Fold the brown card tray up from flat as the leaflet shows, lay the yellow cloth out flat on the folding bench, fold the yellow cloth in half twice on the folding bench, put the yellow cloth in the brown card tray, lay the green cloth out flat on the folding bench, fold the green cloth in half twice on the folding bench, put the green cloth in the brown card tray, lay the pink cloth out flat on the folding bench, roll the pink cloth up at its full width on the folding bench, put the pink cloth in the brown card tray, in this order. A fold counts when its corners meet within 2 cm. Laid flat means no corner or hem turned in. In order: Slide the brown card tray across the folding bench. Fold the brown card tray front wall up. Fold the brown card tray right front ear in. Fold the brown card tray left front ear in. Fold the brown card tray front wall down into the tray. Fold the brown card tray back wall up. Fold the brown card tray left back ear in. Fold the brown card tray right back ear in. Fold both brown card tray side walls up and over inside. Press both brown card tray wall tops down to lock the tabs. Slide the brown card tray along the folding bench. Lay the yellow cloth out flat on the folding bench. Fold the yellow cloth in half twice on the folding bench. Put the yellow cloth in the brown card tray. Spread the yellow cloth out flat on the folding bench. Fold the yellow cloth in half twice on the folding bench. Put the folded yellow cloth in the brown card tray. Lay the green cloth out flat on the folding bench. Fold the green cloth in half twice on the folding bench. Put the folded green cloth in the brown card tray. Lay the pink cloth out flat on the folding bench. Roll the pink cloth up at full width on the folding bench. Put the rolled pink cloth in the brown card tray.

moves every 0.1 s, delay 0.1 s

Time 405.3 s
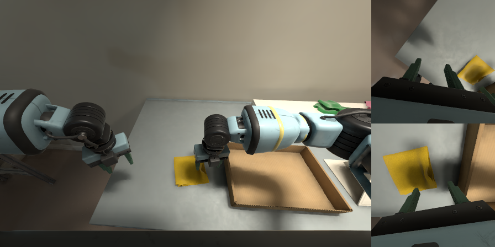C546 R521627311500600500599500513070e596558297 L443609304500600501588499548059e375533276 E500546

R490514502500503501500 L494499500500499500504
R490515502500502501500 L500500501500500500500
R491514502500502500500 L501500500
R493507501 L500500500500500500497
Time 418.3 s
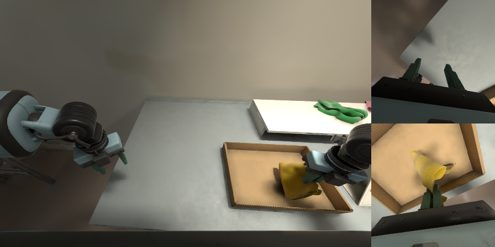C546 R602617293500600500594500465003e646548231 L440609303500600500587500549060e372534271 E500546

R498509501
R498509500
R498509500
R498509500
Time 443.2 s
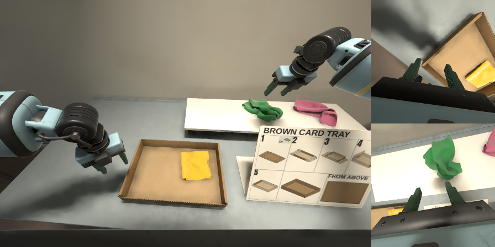C546 R593579369499593538600501500060e622540279 L439610304500600500587500550060e371533272 E500546

B499489500
B499491500
B500494500
hold
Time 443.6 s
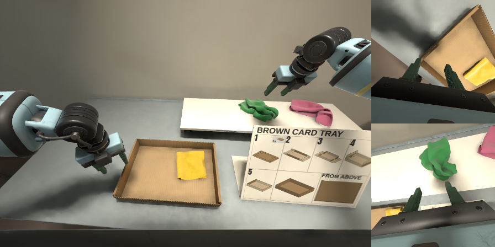C546 R593579369500593538600501500060e623540279 L440610304500600500587500549060e372533272 E500546

hold
hold
hold
hold
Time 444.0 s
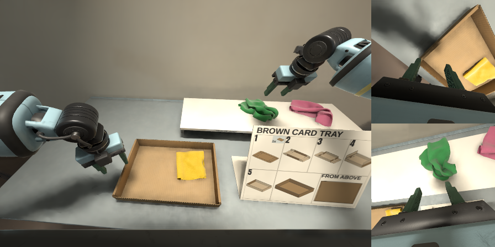C546 R593579369500593538600501500060e624540279 L440610304500600500587500549060e373533272 E500546

hold
hold
hold
R503504504500494497503
R507509507500488495497
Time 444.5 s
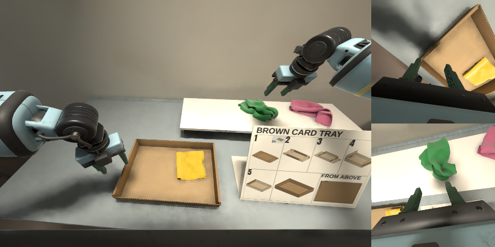C546 R593579369500593538600501500060e624540279 L440610304500600500587500550060e372533272 E500546

R507512508500486494500
R506511508501486494500
R506511508501486494500
R507511508501487494497
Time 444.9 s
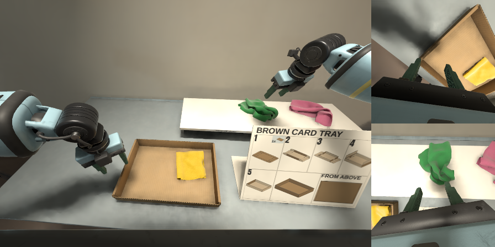C546 R596583372500593538598492520057e622542280 L440610304500600500587500550060e372533272 E500546

R507512508501487494500
R507511508500486494500
R507511508500486494500
R507512508501487494497
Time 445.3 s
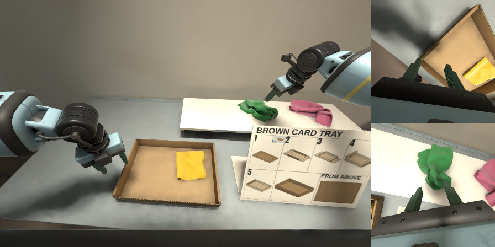C546 R599588376500592538590483539054e621544281 L440610304500600500587500549060e372533272 E500546

R507511507501487494500
R508510507501486494500
R508511508501486494500
R507512508500487494496
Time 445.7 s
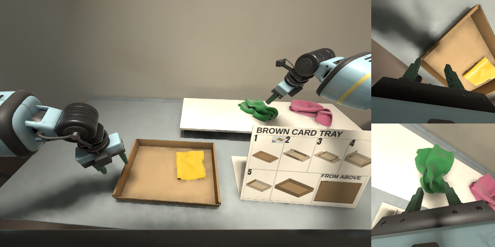C546 R602593380500592540578475557051e620546283 L440610304500600500587500549060e372533272 E500546

R507511508500487494500e495501505
R507511508501486494500e495501504
R507510508501486494500
R507509507501488495500
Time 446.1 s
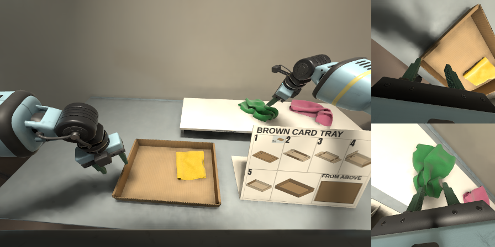C546 R605598383500592540561468572047e618548285 L440610304500600500587500550060e372533272 E500546

R504508504500493497500
R501501502500498499503
hold
R500500499500500500497
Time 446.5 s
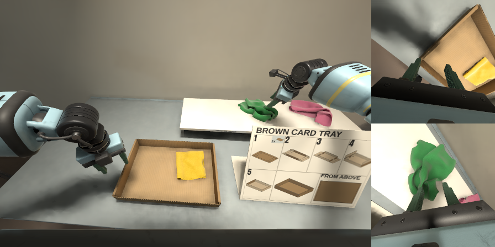C546 R607601385500591540551465579048e616549286 L440610304500600500587500549060e372533273 E500546

hold
hold
hold
hold
Re501491500
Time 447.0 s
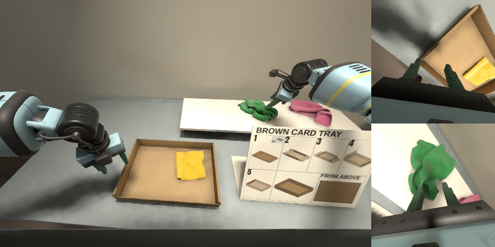C546 R607601385500591540551465579045e616549286 L440610304500600500587500549060e372533273 E500546

Re500485501
Re499485501
Re498485501
Re497487501
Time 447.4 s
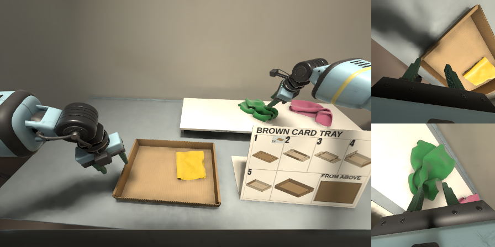C546 R607601385500591541551465579045e616544286 L440610304500600500587500549060e372533272 E500546

Re497487501
Re496486502
Re496488502
Re495487502
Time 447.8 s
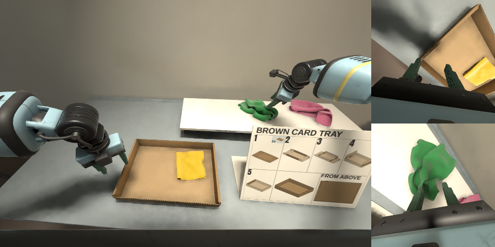C546 R607601385500591541551465579045e614538287 L440610304500600500587500549060e372533272 E500546

Re494487502
Re494488502
R500500500
hold
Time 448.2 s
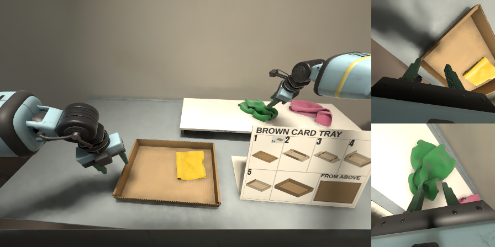C546 R607601385500591541551465579045e612533288 L440610304500600500587500550060e372533273 E500546

hold
R501505502
R503510504500500500504
R503513505
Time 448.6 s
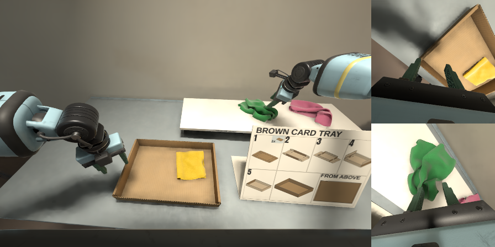C546 R608603386500591540551465579045e612533288 L440610304500600500587500549060e372533273 E500546

R503513505
R502512505
R502512504
R502511503
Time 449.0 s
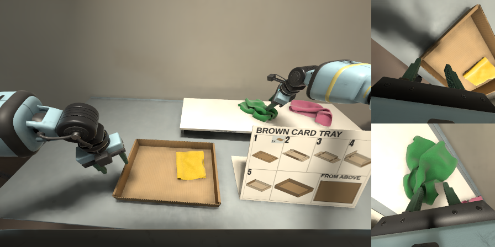C546 R609608388500591540551465579049e609538291 L440610304500600500587500549060e372533273 E500546

R502510503500500500503
R501509502500500500503
R500509501500500500503
R500509501500500500495
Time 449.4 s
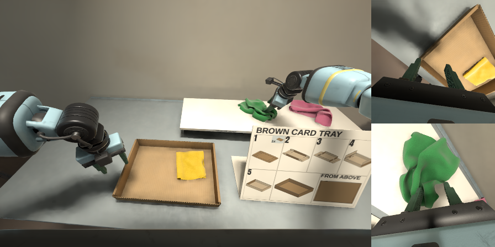C546 R609612389500592540551465579052e608542292 L440610304500600500587500549060e372533272 E500546

R500509502
R500509502
R499509502
R499505501
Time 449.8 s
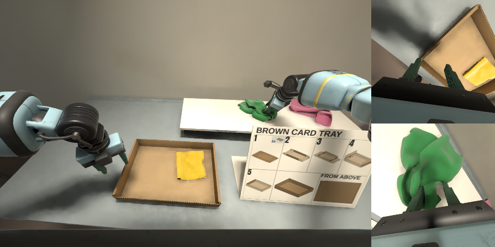C546 R609617390500592540551465579047e606545293 L440610304500600500587500549060e372533272 E500546

R500502500
hold
hold
R500501500500500500494
hold
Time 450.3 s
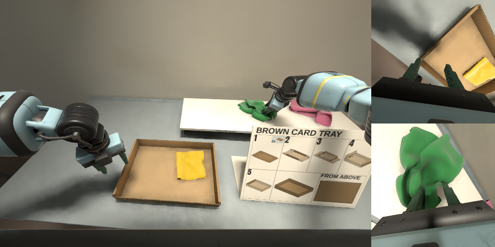C546 R609617390500592540551465579047e606546293 L440610304500600500587500549060e372533273 E500546

R500500500
hold
R500499500500500500493
hold
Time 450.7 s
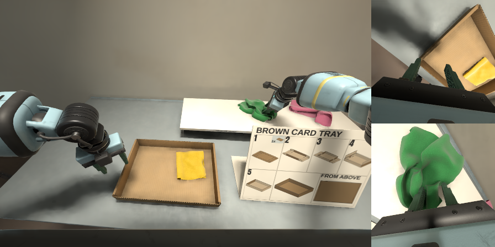C546 R609617390500592540551465579041e606546293 L440610304500600500587500549060e372533273 E500546

R500500500500500500492
R500500499
hold
hold
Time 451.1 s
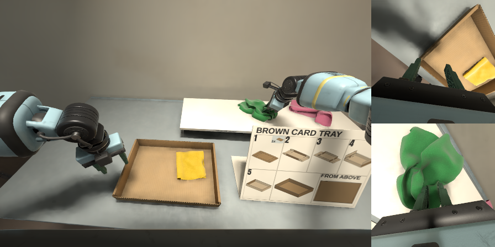C546 R609617390500592540551465579026e606546293 L440610304500600500587500549060e372533272 E500546

hold
R500500500500500500493
hold
hold
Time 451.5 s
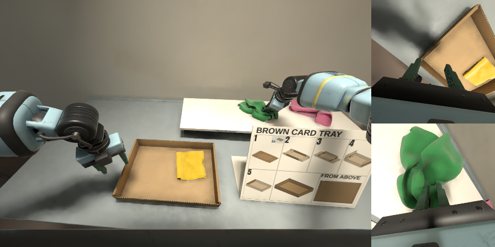C546 R609617390500592540551465579019e606546293 L440610304500600500587500549060e372533272 E500546

hold
R500500500500500500494
hold
hold
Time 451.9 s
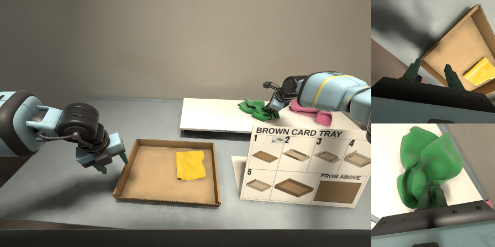C546 R609617390500592540551465579014e606546293 L440610304500600500587500549060e372533273 E500546

hold
R500500500500500500495
hold
R500500500500500500497
hold
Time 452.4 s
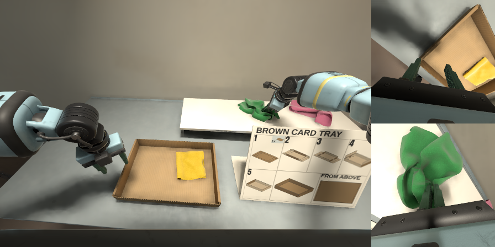C546 R609617390500592540551465579002e606546293 L440610304500600500587500549060e372533273 E500546

hold
hold
R500500499
hold
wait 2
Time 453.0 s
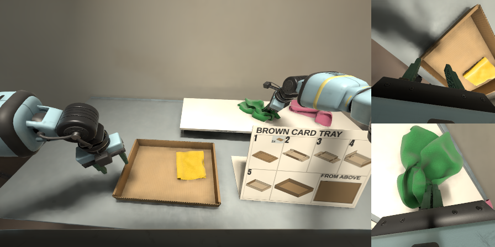C546 R609617389500592540551465579002e607546293 L440610304500600500587500549060e372533273 E500546

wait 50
R499492500
R499484500
R499481499
R499484497
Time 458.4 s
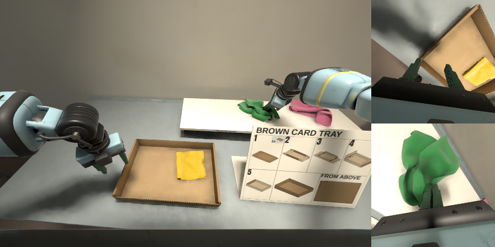C546 R609613389500591540551465579002e607543292 L440610304500600500587500549060e372533272 E500546

R499483498
R499483498
R499489499
hold
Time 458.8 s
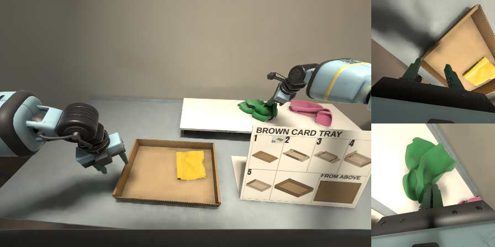C546 R608605388500591541551465579002e609539291 L440610304500600500587500549060e372533273 E500546

hold
hold
hold
hold
R498487500501500500500
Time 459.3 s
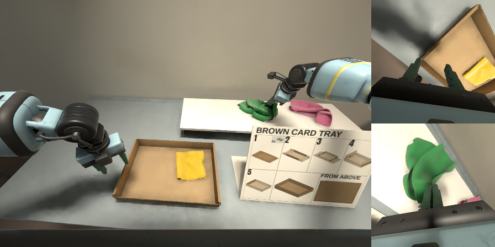C546 R608605388500592540551465579002e609538291 L440610304500600500587500549060e372533273 E500546

R496473499
R496468498502500500500
R497470496
R497470496501500500500
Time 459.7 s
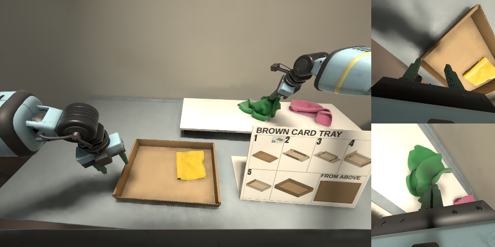C546 R607594388500591542551463578002e611534289 L440610304500600500587500549060e372533273 E500546

R497470497502500500500
R497470497
R496470497501500500500
R495471497501500500500
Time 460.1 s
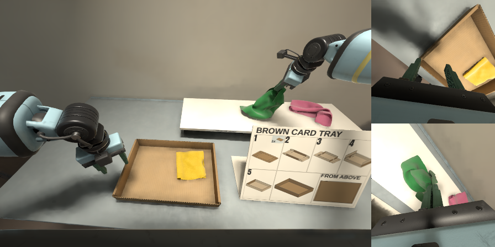C546 R605581386500590544551462577002e614527285 L440610304500600500587500549060e372533273 E500546

R496471497501500500500
R496470497502500500500
R496470497502500500500
R493472496502500500500e499485494
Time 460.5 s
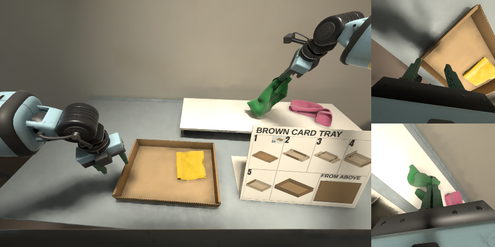C546 R603568385500588547551460576002e614522283 L440610304500600500587500549060e372533272 E500546

R488473495503500500500
R486473494503500500500
R487473494503500500500
R488473494503500500500
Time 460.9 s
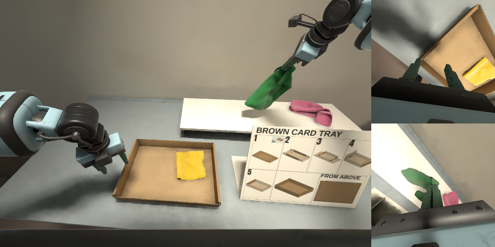C546 R599555382500586550551456574002e615516280 L440610304500600500587500549060e372533273 E500546

R487473494503500500500
R486473494503500500500e498486493
R486473494503500500500e497485493
R487473494503500500500e497487494
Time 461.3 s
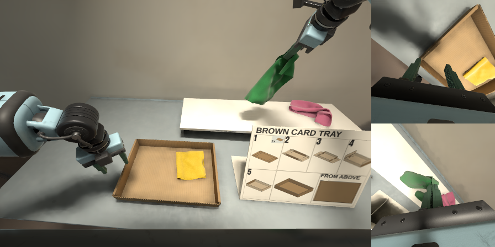C546 R593543380501584555551453572002e614511277 L440610304500600500587500550060e372534273 E500546

R487474494503500500500e497489494
R487473494503500500500e497491495
R488472494503500500500e499496497
R488472493504500500500
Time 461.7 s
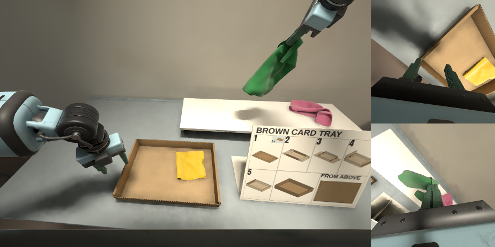C546 R587531377501581558551449570002e613505275 L440610304500600500587500549060e372533273 E500546

R489476493503500500500
R493486496
hold
hold
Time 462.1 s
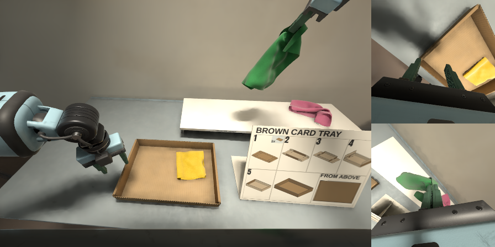C546 R583523375501579561551447568002e612503274 L440611304500600500587500550060e373533273 E500546

hold
hold
hold
hold
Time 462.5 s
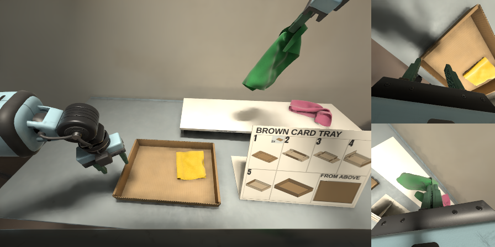C546 R583523375501579561551447568002e612503274 L440610304500600500587500549060e372533273 E500546

hold
hold
hold
hold
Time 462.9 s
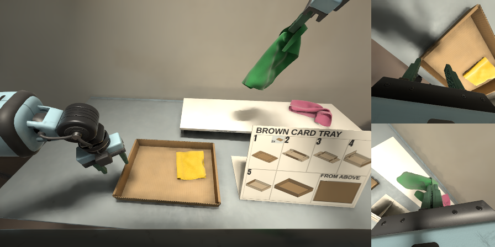C546 R583523375501579561551447568002e612503274 L440610304500600500587500549060e372533273 E500546

hold
hold
hold
hold
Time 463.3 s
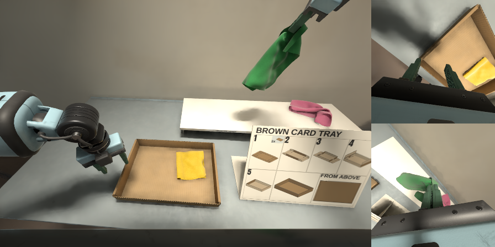C546 R583523375501579561551447568002e612503274 L440610304500600500587500549060e372533273 E500546

hold
hold
B500501500
B500503500
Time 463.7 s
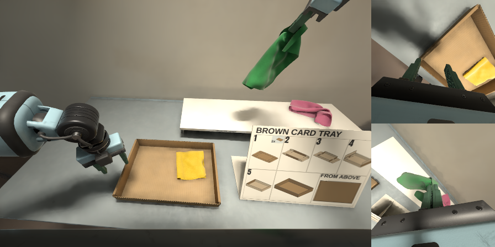C546 R583523375501579561551447568002e612503274 L440610304500600500587500549060e372533273 E500546

B500506500
R499499500 B500510500
B501513500
B501515500
